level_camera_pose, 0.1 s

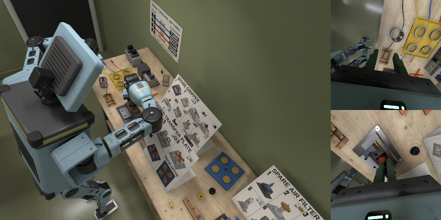R -133 1072 875, 0 100 0, 100 0 9, 8. L -387 998 1065, 1 100 0, 86 -1 51, 41. Base. Camera 1170, 5 79 62, 100 -6 0
R467768469500600500600500509008 L403749516501600500586499551041 B500500500

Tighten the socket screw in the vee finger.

R467768469500600500600500510000
